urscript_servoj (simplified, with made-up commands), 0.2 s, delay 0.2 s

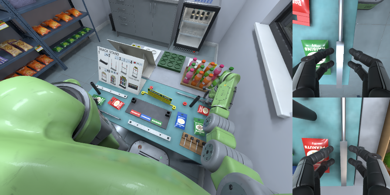R joints 7 37 14 50 136 126 129, 639 -264 44, 0 0 -100, 100 0 0, 35, tips 18 -26 146, 18 26 147, -18 26 147, -18 -26 147. L joints 67 -14 49 78 62 -150 -5, 231 548 42, 0 0 -100, -100 0 0, 35, tips 18 26 147, 18 -25 147, -18 -26 147, -18 25 147. Torso joints 650. Base. Camera 95 28 731, 47 21 -86, 40 -92 0
right: servoj([0.1208, 0.6445, 0.2516, 0.8640, 2.3717, 2.1943, 2.2472])
right: rq_move(183)
right: set_thumb([0.018, -0.026, 0.146])
right: set_index([0.018, 0.026, 0.147])
right: set_middle([-0.018, 0.026, 0.147])
right: set_ring([-0.018, -0.026, 0.147])
left: servoj([1.1695, -0.2411, 0.8571, 1.3631, 1.0764, -2.6132, -0.0910])
left: rq_move(184)
left: set_thumb([0.018, 0.026, 0.147])
left: set_index([0.018, -0.025, 0.147])
left: set_middle([-0.018, -0.026, 0.147])
left: set_ring([-0.018, 0.025, 0.147])
set_torso([0.650])
set_base([0.000, 0.000, 0.0000])

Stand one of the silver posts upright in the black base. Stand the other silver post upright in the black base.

right: servoj([0.1291, 0.6747, 0.2158, 0.8373, 2.4031, 2.1421, 2.2710])
left: servoj([1.1665, -0.2350, 0.8153, 1.3857, 1.0455, -2.5685, -0.1316])
left: rq_move(183)
left: set_index([0.018, -0.026, 0.147])
left: set_ring([-0.018, 0.026, 0.147])
set_base([0.000, 0.000, 0.0001])
